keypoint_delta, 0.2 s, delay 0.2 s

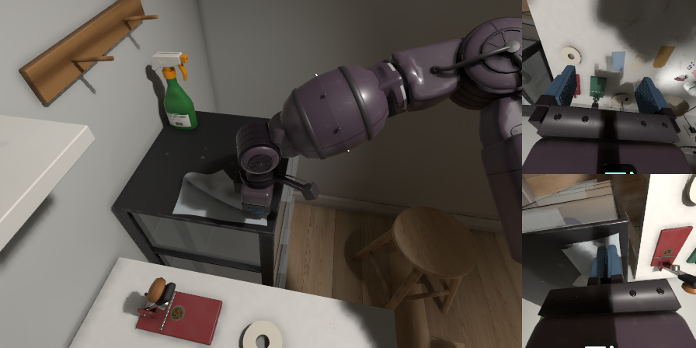R -17 515 357, -1 100 -1, -15 -1 -99, 3. L 70 397 -34, 0 100 0, -20 0 -98, 94. Camera 1438, -2 75 66, 100 3 0

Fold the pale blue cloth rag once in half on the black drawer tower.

R499517493504500525496500475 L500500500
